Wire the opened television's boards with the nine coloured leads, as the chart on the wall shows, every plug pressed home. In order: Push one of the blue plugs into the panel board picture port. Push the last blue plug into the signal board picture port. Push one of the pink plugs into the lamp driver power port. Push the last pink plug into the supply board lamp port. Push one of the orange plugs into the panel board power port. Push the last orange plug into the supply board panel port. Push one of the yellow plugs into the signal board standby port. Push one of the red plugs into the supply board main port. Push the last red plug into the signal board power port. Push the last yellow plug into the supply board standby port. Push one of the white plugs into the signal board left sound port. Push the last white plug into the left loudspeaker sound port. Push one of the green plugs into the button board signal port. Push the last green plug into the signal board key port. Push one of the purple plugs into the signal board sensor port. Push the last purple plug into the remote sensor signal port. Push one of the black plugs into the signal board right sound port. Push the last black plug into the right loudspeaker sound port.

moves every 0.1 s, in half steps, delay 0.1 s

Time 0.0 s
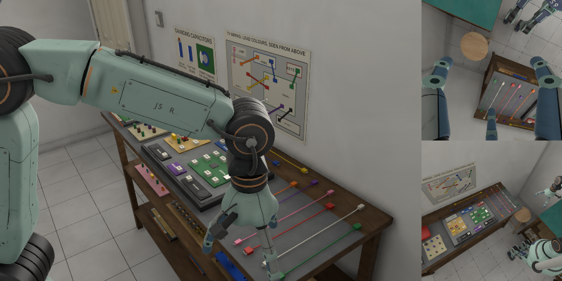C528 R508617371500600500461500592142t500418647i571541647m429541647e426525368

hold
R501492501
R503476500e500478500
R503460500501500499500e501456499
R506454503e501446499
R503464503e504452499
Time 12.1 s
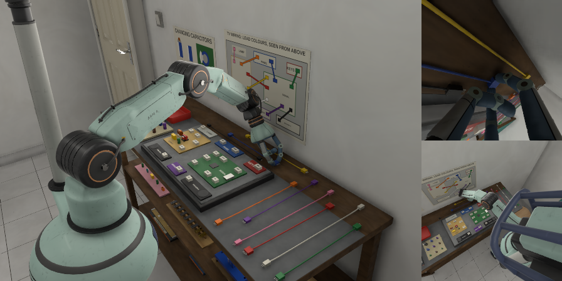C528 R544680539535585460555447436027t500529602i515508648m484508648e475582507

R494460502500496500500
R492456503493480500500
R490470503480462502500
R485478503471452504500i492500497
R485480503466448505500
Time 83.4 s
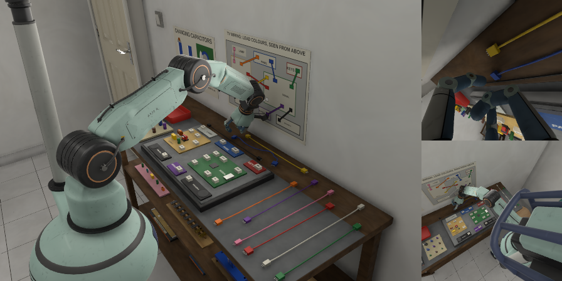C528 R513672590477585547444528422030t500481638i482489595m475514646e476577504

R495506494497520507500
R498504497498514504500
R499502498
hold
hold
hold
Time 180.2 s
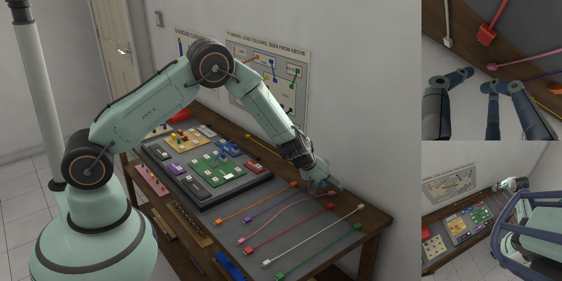C528 R580671488554578531442508581027t500449648i500495635m497506642e493555458

R501494502522534506500t500507499
R501498502527544507500t500506499m496502501
R498498501530552508500t500501500
R498498501531556509500t500503500
R501498502531556509500t500511500
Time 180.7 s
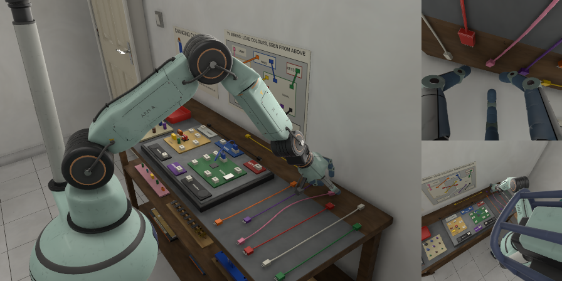C528 R580670488560575527476485596050t500449647i521512646m480512646e492553459

R500500500531558509500
R498500501531558509500t500512500
R498498501531556509500t500512500
R500498500533556508500t500512500
R501498502534558510500t500510500i499500500m501499500
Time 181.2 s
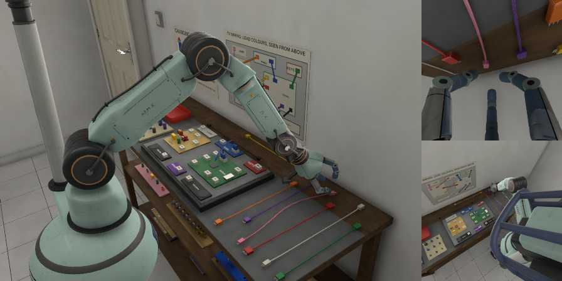C528 R580669488565575516529456585039t500466647i521512646m480512646e490553463

R500498500534558510500t500509496i487493494m513492494
R498498501534556510500t500504500i500500501m499500500
R498498501536558509500t500506499i494496498m505497498
R500498500536554509500t500500502i506504503m493504503
R499498498535552507500
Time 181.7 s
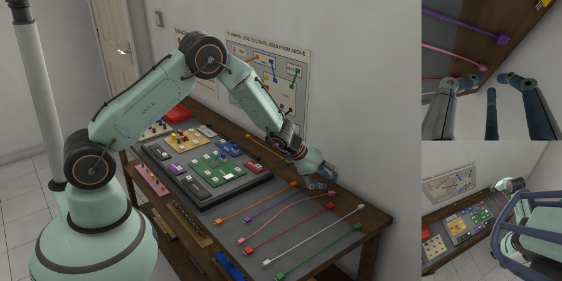C528 R580669488564577506569439539024t500477646i516509645m484509645e489553466

R499500498529544506500
R498500501522534506500
R498500501512518503500
Ri501500500
hold
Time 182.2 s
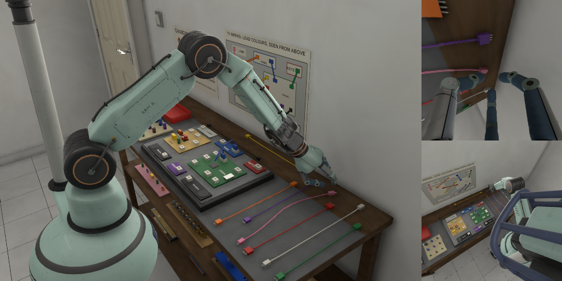C528 R580668488562579503579438503032t500476647i520512647m479512647e489553467

hold
Rt500511500i498498500m502499500
Rt500520493
Rt500525486
Rt500524484
Rt500521481i499500500
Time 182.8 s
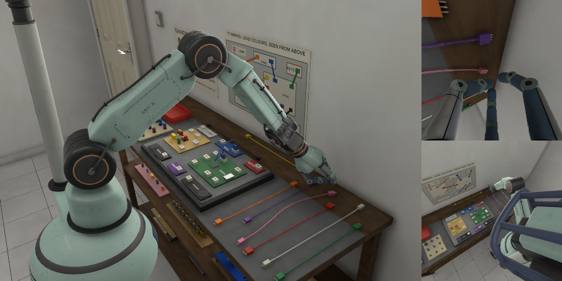C528 R580668488562579503579438504014t500498638i519510647m481511647e489553467

Rt500517484
Rt500514485m501500500
Rt500512487
Rt500511484
Rt500506490
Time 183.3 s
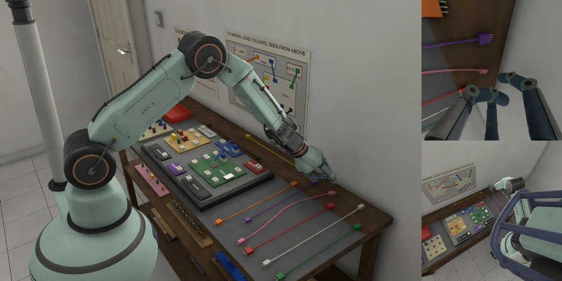C528 R580668488562579503579438504028t500523614i518511647m482511647e489553467

Rt500502494
Rt500500497
R502502499t500499497
R505518494500494500500t500500496
R508538487500486500500t500500496
R505548489501486502500t500500496
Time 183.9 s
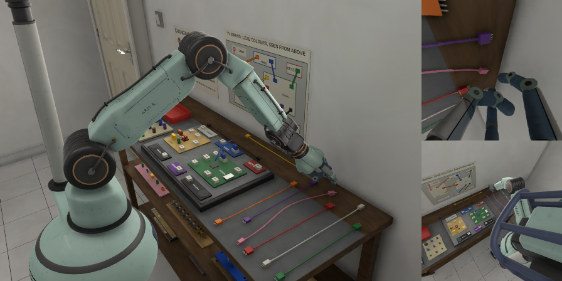C528 R580670488562579504579438505030t500527603i518511647m482511647e489554467

R501546494501490502500
R499534498
R500522500
Rt500500501
hold
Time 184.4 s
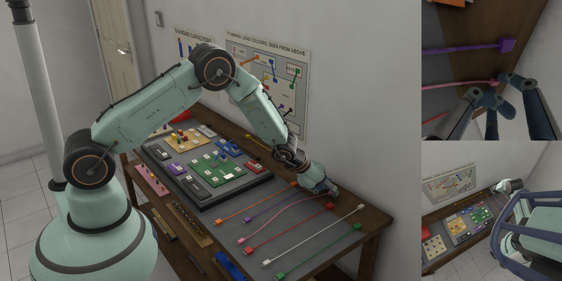C528 R581680486561579509578439511030t500527599i518511647m482511647e494560465

R500500500t500501502
hold
Rt500501502i493496500m506496501
Ri491495498m509494498
Ri490494497m510494497
Ri489493495m512492494
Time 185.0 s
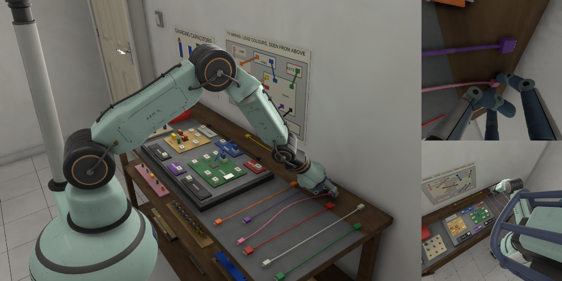C528 R581680486561579509578439511026t500528602i514508647m485509648e494561465

Ri489493495m512491493
Ri489493494m513491492
R498504501500500500500m513492492
Rm513494492
Ri489496495m513495493
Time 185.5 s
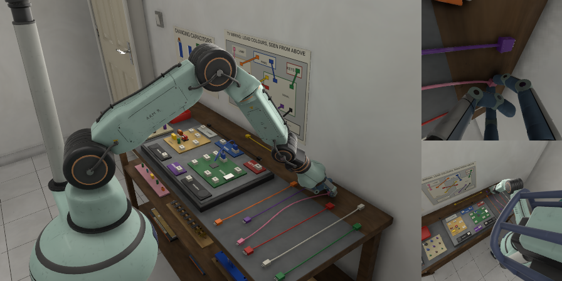C528 R581680486561579509578438511020t500528602i511505646m488505646e494561466

hold
hold
R497502500
R497498500t500499498i489495495m512496494
Rt500499497
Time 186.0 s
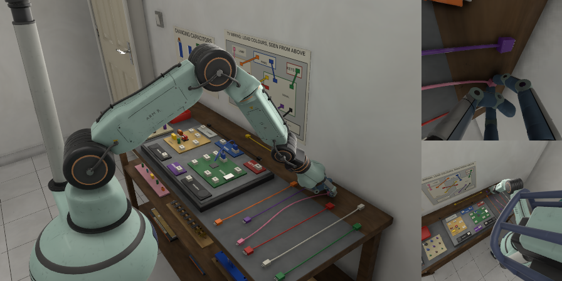C528 R581680486561579509578438511020t500528602i511505646m488504645e494560466

hold
Ri489498495m512498495
hold
Rt500500501i489498496m511498497
Ri485495491m515495491
